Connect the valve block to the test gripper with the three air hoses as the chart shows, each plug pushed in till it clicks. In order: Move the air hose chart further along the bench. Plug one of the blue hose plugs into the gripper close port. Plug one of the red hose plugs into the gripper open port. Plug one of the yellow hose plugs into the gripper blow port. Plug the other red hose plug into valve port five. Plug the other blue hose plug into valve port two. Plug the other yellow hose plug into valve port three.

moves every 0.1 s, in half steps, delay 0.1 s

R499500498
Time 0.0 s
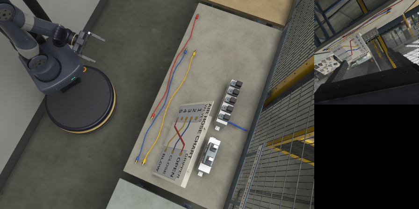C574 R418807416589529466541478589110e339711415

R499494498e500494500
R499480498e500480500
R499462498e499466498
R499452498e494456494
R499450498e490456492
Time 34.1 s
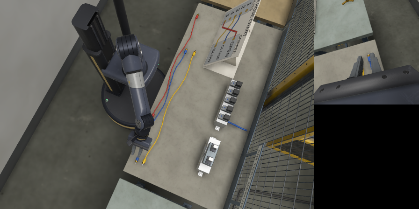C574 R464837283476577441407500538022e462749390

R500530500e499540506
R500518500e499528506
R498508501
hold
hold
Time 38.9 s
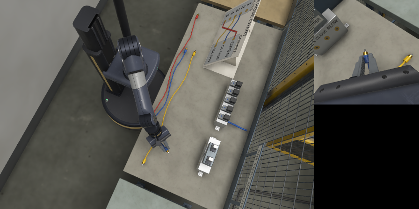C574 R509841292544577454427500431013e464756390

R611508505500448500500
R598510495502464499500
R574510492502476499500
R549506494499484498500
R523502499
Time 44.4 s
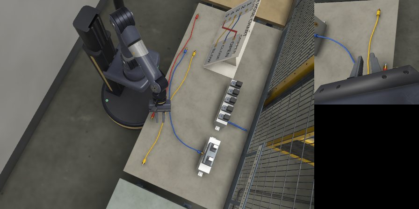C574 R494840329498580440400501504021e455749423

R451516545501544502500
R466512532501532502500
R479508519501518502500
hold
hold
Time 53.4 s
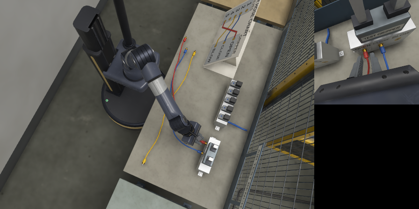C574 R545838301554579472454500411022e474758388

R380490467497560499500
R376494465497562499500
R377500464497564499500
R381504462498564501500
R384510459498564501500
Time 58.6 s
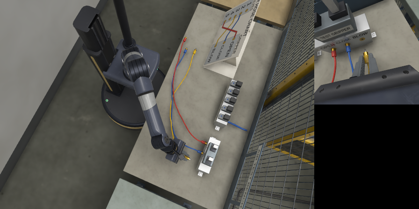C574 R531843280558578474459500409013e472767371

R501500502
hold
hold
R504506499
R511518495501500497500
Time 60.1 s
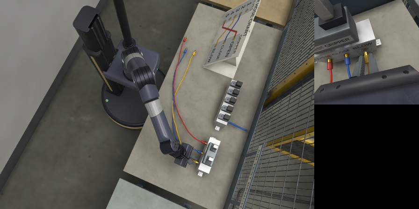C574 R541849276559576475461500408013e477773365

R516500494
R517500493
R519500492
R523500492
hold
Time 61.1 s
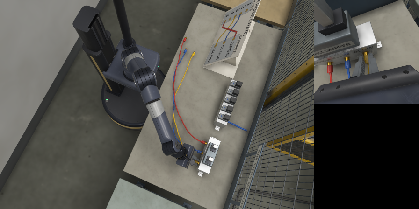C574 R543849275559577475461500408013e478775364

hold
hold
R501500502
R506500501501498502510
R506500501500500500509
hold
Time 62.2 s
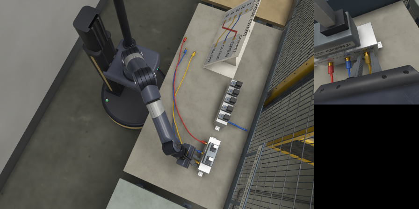C574 R542847275559576475461500408022e477773365

R472440548500492500500
R477456580500484500500
R486480613500476500500
R492492625500472500500
R493494630499470503500
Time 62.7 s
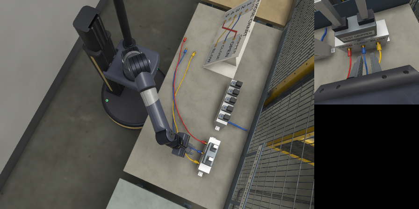C574 R537837292562576481471500404022e472763377

R493496630499468503500
R493498630501470502500
R493498627501470502500
R492498628501470502500
R493498630501470502500
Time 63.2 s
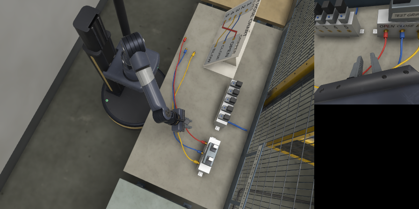C574 R535836330564577499501499400022e465752401

R493498627501470502500
R494500629501468502500
R495502626500468500500
R498502626500470500500
R499504628501470502500
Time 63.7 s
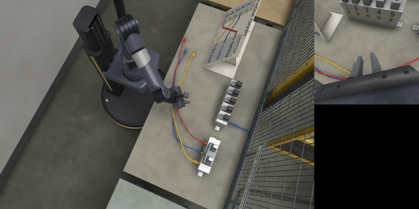C574 R533836360561578515525498403022e459749416

R499506628501468502500
R499508625501468502500
R501508624501468502500
R502508626501468502500
R503510623500470500500
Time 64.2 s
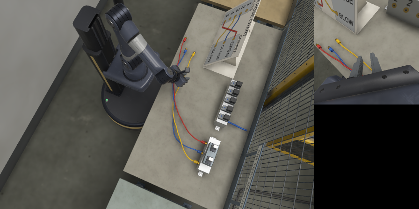C574 R533837395553579531551499414022e449749428

R503512623500470500500
R504512625501468502500
R504510622501468502500
R505510624501468502500
R506512621500470500500
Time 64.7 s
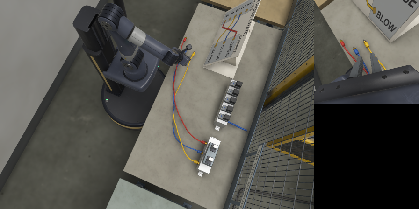C574 R534840429542579544573499432022e441750428

R505510612500472500500
R503508599503474501500
R504506574503480501500
R503504551502486499500
R502500528
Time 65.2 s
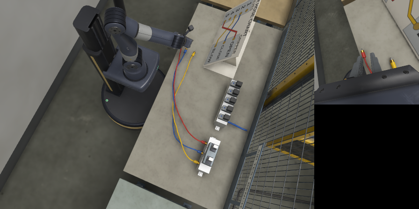C574 R535843458529580553588500452022e448749422

hold
hold
hold
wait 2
R501500497
hold
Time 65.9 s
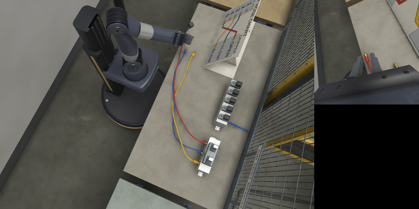C574 R535844460528579554589500454022e449749422

hold
R499500498
hold
R500502500
R498516504498496501500
R495534511498492501500
R494546513501492502500
R494552513501492502500
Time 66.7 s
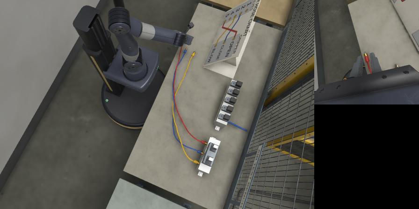C574 R535849461526580554590500457022e455749423

R496546508
R497538502500498500500
R498526501
R500516500
R499506498
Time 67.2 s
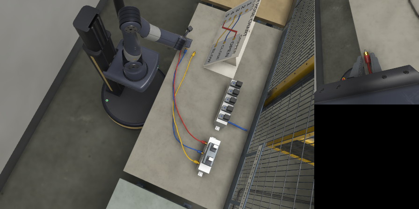C574 R534859463524580555592501460022e464749424

hold
hold
R499500498500500500478
hold
hold
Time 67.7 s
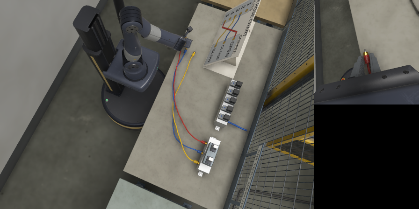C574 R534860463524580555592500460015e464749424

hold
hold
hold
R499484498500502500500
R501464497500506500500
R502440489500512500500
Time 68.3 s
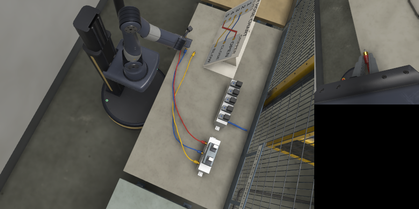C574 R534857463524580555591500459013e463749424

R503428476500520500500
R507438438500532500500
R510458400498542501500
R513478379498546501500
R514492373498548501500
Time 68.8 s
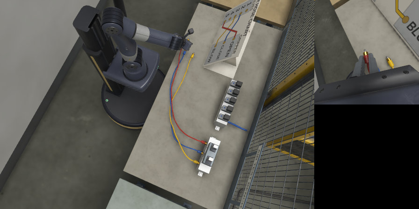C574 R536842447538580546577501436013e444750423

R514498373498548501500
R512498374497546499500
R511498372497546499500
R512498370498546501500
R512498370498546501500
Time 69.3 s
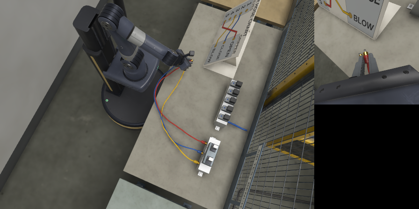C574 R540841409555580524539501408013e443750429

R512498370498546501500
R512498370498546501500
R513498371498546501500
R516500372498546501500
R522502375498544501500
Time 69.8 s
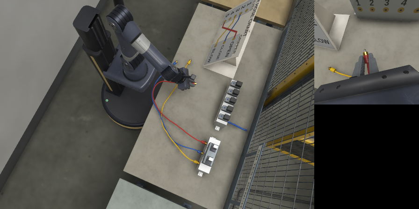C574 R543841375559581499497501400013e454749423

R533504377497540499500
R544506382497538499500
R551510396498534501500
R550510416498526501500
R541508439499518498500
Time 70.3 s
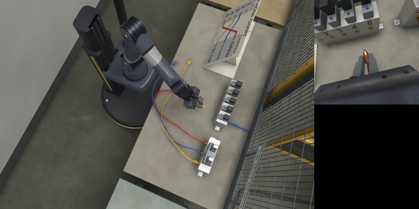C574 R553842348555581481468500405013e466750411

R528506460499512498500
R514504481
hold
R500500500
hold
hold
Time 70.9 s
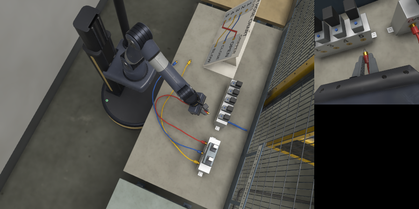C574 R558843341554581477461500408013e473753405

R505508497
R513520494
R519524492499502498500
R521522491
R521514491499500498500
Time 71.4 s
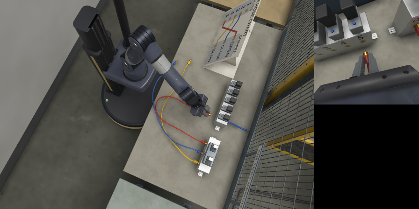C574 R562848339555580476460500408013e477754402

R519506492
R516498494
R513498494
R513500494
R513498494
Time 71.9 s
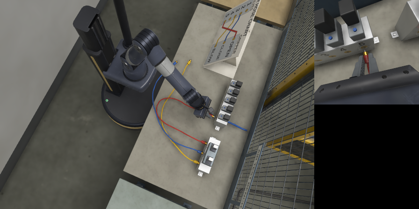C574 R566849338555580476460500408013e480756400

R511498495
R511498495
R514498493
R517498493
R519498492
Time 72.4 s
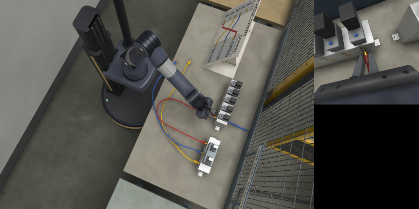C574 R568849337554581477461500408013e483757398

R521498491
hold
hold
R507498496
R502498499
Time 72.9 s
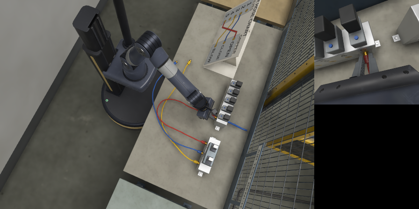C574 R569849336554581477460500408013e483757398

R498498501
R497498502
hold
hold
R500498500
R503498498500500500510
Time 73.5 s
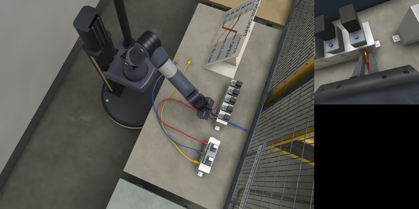C574 R569849336555580476460500408013e483757398

R505498497500500500508
hold
hold
R497496502
R491482504
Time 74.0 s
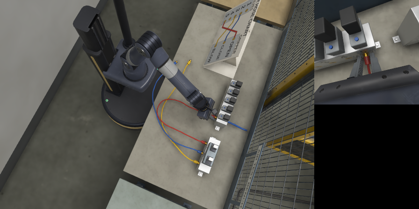C574 R570849336555580476460500408021e483757398

R484466508
R470450520500496500500
R457442536500490500500
R446456563502478499500
R441478588502466499500
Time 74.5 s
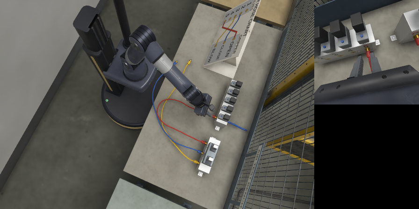C574 R562838342556580479465500406021e472752407

R435490601500460500500
R434494604500460500500
R436498605501458502500
R437502607501456502500
R438504606503456501500
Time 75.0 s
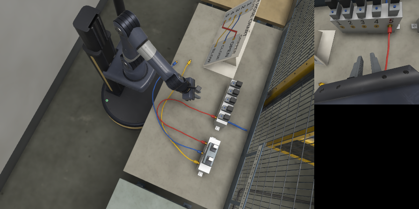C574 R545836369560580500501499400021e455749423

R439506608503454501500
R441512609500454500500
R443516610500452500500
R443520610501450502500
R447522608501450502500
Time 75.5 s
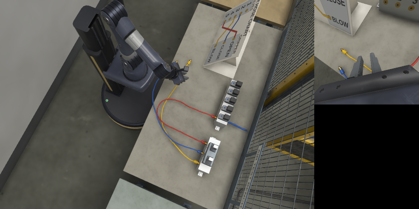C574 R529838398555580525542499409021e442751435

R451522600503454501500
R458520588503460501500
R468516567501468502500
R477512544501478502500
R488506522500488500500
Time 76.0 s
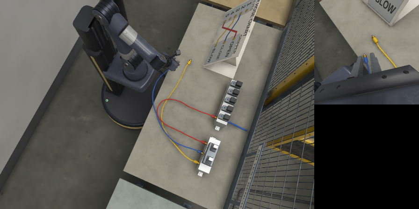C574 R519843420543580542570500429021e435752437

hold
hold
hold
R502516499502504499500
R503534498502506499500
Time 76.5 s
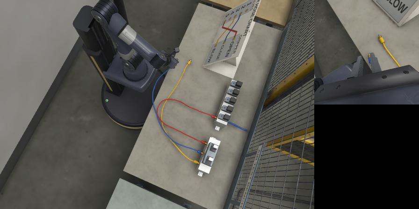C574 R517844423541580544574500432021e434752437

R505548497501508502500
R505552497501508502500
R502548499
R500536500
R500524500
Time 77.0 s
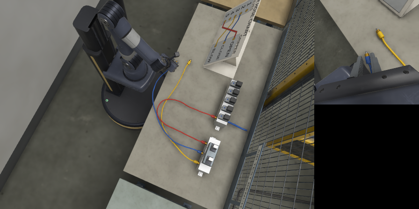C574 R518857423543580543570501428021e444750430

R502516499
hold
hold
hold
R499500498500500500478
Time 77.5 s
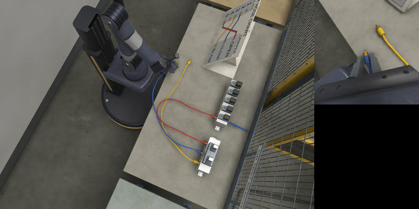C574 R518860423543580543570501428021e446749428

hold
hold
hold
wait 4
R500484500500502500500
R502464499500506500500
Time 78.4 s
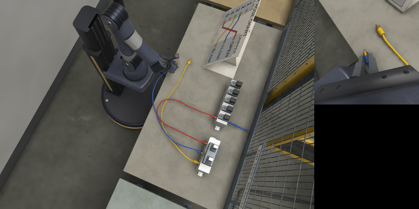C574 R518859423543580542570501428013e445750430

R508440490500514500500
R520426479500524500500
R547438455500540500500
R572456428500558500500
R587476414498566501500
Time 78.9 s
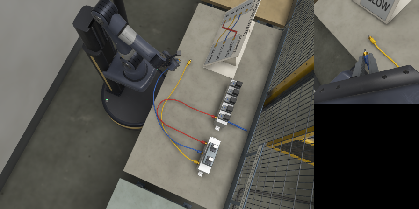C574 R523845418550580533555500416013e434752436

R589488410498568501500
R591494409500568500500
R592496407497566499500
R596498410497562499500
R598502416499554498500
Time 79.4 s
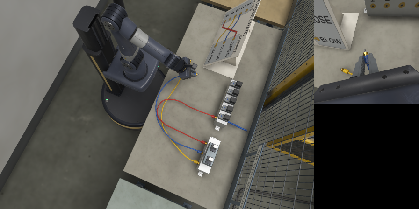C574 R550841392559581495491500400013e452749424

R592508429499542498500
R582510443497528499500
R562508459498518501500
R540506473500512500500
R520504487
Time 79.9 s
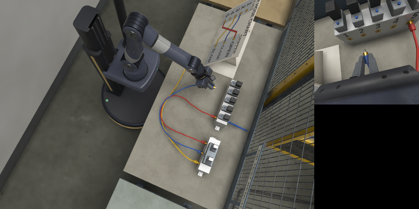C574 R571843377555581478462500408013e472751416

hold
hold
hold
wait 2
R496500501
hold
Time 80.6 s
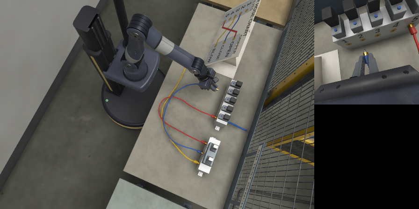C574 R573843376555580477461500408013e473751415

hold
hold
R508508497
R517518493
R523524492499500498500
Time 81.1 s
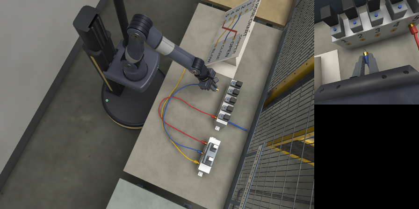C574 R574845375555580477461500408013e474751415

R525522491
R523512492
R519504492
R514500493
R514498493
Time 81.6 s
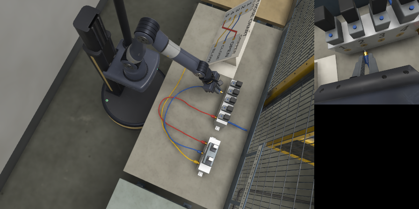C574 R580849373555580476461500408013e482754412

R513498494
R511498495
R510498493
R513498494
R514498493
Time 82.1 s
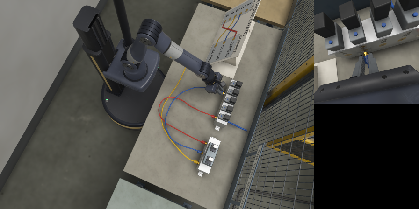C574 R583849372555580476461500408013e484755411

R519498492
R521498491
R521498491
hold
hold
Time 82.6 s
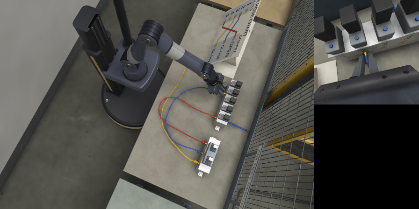C574 R584849371554581477460500408013e486755410

R509498496
R503498498
R500498500
R497498502
hold
hold
